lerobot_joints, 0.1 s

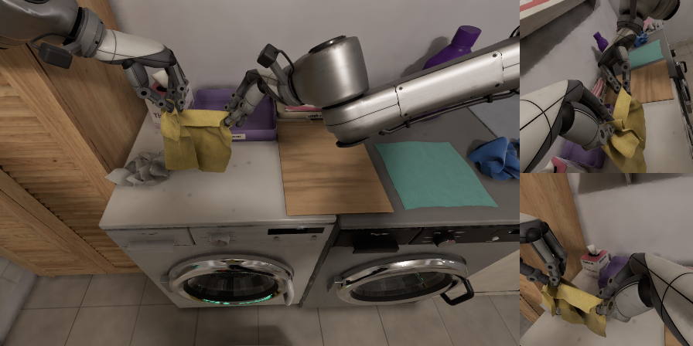R joints 97 56 -98 131 30 -39 139, 553 61 247, -9 67 -74, 99 14 1, 0, tips 17 42 135, 26 53 135, 6 54 137, -11 51 132. L joints 134 77 -143 117 -28 21 134, 544 173 279, 6 -8 -99, -56 82 -10, 0, tips 19 -51 131, 25 -64 136, 6 -60 134, -11 -57 131. Torso joints 710. Base. Head 0 49. Camera 134 1 556, 66 0 -75, 0 -100 0
{"right_j1.pos": 96.8, "right_j2.pos": 56.2, "right_j3.pos": -98.1, "right_j4.pos": 131.0, "right_j5.pos": 29.5, "right_j6.pos": -38.6, "right_j7.pos": 139.2, "right_grip.pos": 0, "right_thumb_x.pos": 17.0, "right_thumb_y.pos": 42.0, "right_thumb_z.pos": 135.3, "right_index_x.pos": 26.4, "right_index_y.pos": 53.0, "right_index_z.pos": 135.3, "right_middle_x.pos": 6.4, "right_middle_y.pos": 53.6, "right_middle_z.pos": 136.5, "right_ring_x.pos": -11.3, "right_ring_y.pos": 51.3, "right_ring_z.pos": 131.7, "left_j1.pos": 134.1, "left_j2.pos": 77.2, "left_j3.pos": -142.5, "left_j4.pos": 116.5, "left_j5.pos": -27.9, "left_j6.pos": 20.6, "left_j7.pos": 134.4, "left_grip.pos": 0, "left_thumb_x.pos": 19.0, "left_thumb_y.pos": -51.2, "left_thumb_z.pos": 130.6, "left_index_x.pos": 25.3, "left_index_y.pos": -63.8, "left_index_z.pos": 135.6, "left_middle_x.pos": 6.1, "left_middle_y.pos": -60.4, "left_middle_z.pos": 134.3, "left_ring_x.pos": -11.2, "left_ring_y.pos": -57.3, "left_ring_z.pos": 131.5, "t1.pos": 710.1, "forward.pos": 0.0, "left.pos": 0.0, "turn_left.pos": 0.0, "pan.pos": 0.0, "tilt.pos": 48.8}

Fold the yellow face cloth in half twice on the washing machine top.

{"right_j1.pos": 102.3, "right_j2.pos": 58.0, "right_j3.pos": -99.9, "right_j4.pos": 133.2, "right_j5.pos": 35.8, "right_j6.pos": -38.6, "right_j7.pos": 136.1, "right_grip.pos": 0, "right_thumb_x.pos": 20.7, "right_thumb_y.pos": 74.7, "right_thumb_z.pos": 120.9, "right_index_x.pos": 20.7, "right_index_y.pos": 36.3, "right_index_z.pos": 127.4, "right_middle_x.pos": 5.9, "right_middle_y.pos": 43.2, "right_middle_z.pos": 131.0, "right_ring_x.pos": -11.3, "right_ring_y.pos": 51.8, "right_ring_z.pos": 131.8, "left_j1.pos": 137.5, "left_j2.pos": 76.7, "left_j3.pos": -146.3, "left_j4.pos": 118.7, "left_j5.pos": -29.4, "left_j6.pos": 17.6, "left_j7.pos": 138.7, "left_grip.pos": 0, "left_thumb_x.pos": 20.0, "left_thumb_y.pos": -67.2, "left_thumb_z.pos": 122.6, "left_index_x.pos": 22.3, "left_index_y.pos": -46.7, "left_index_z.pos": 128.6, "left_middle_x.pos": 5.8, "left_middle_y.pos": -55.2, "left_middle_z.pos": 132.1, "left_ring_x.pos": -11.2, "left_ring_y.pos": -57.2, "left_ring_z.pos": 131.5, "t1.pos": 710.0, "forward.pos": 0.1, "left.pos": -0.1, "turn_left.pos": 0.0, "pan.pos": 0.0, "tilt.pos": 48.8}
